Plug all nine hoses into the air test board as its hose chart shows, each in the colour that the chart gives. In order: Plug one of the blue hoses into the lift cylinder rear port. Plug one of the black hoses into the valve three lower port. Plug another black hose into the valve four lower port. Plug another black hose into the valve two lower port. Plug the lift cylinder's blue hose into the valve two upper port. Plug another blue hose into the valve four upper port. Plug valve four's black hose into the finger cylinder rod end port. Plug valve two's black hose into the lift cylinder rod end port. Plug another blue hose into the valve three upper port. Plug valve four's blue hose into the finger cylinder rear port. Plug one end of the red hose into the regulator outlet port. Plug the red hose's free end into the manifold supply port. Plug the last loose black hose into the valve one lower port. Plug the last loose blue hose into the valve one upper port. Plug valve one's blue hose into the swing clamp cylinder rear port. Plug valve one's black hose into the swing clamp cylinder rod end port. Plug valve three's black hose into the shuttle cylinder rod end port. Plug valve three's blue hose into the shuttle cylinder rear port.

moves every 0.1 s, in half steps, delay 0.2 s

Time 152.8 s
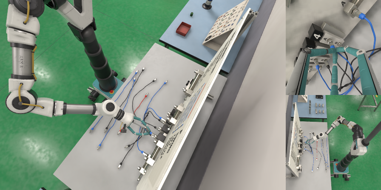C567 R508724285577553466451585521006t500504694i504511699m493510700e371649307

R520498485
R522498485
R522496485
hold
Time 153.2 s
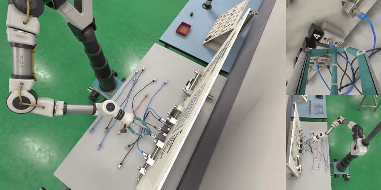C567 R509724285577553466451585521007t500505693i504512700m493509700e371649307

hold
R514490490
hold
hold
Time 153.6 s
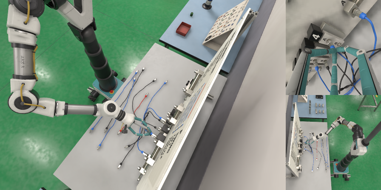C567 R510725284577553466451585521006t500505694i504511700m493509699e372650308

R509490493
R502490498
R496490501m508491496
R489490506t500495503i492487496m510490496
R484488510t500497502i490487495m511490495
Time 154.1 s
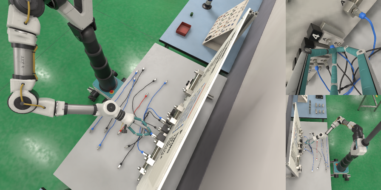C567 R509725285577553466451585521005t500504694i504510700m493508699e371650308

R482490512t500499501i489487494m513490494
R480490513t500502500i487487493m515490493
R480496515t500505499i486488493m515491493
Rt500507498i485488492m517491492
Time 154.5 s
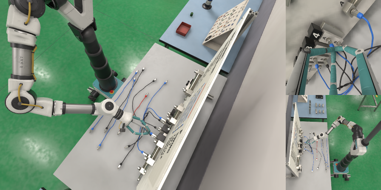C567 R507724286578553465452585521000t500499696i504506699m493504699e369650308

Rt500498503i497495500m504498500
R497498506
Rt500496502i500497499m502500499
R500496502t500504498i490492494m511494495
